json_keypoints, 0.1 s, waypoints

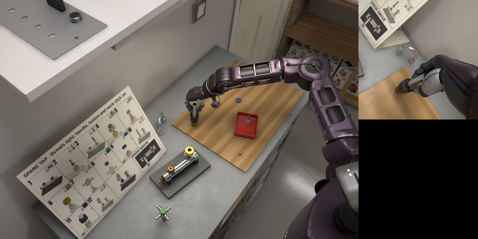R 596 -211 107, -2 1 -100, 94 34 -2, 9, tips 13 27 104, 20 49 106, 5 48 105, -9 35 47, -18 35 43. Base. Camera 193 365 965, 39 -47 -79, -78 -63 -1
{"arm": {"points": [598.7, -212.4, 226.5, 582.7, -216.1, 106.8, 610.0, -206.4, 106.3], "thumb": [12.7, 26.6, 104.3], "index": [19.9, 48.6, 105.6], "middle": [5.4, 47.7, 105.3], "ring": [-8.8, 35.2, 47.4], "little": [-18.3, 35.0, 42.7]}, "base": [0.0, 0.0, 0.000]}

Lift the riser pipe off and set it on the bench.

{"arm": {"points": [600.8, -218.7, 216.6, 589.3, -221.2, 96.8, 608.1, -214.5, 96.5], "thumb": [13.4, 36.6, 101.6], "index": [19.1, 42.7, 103.4], "middle": [5.1, 43.0, 103.1], "ring": [-8.1, 34.1, 48.1], "little": [-17.9, 34.7, 43.4]}, "base": [0.1, 0.1, 0.000]}
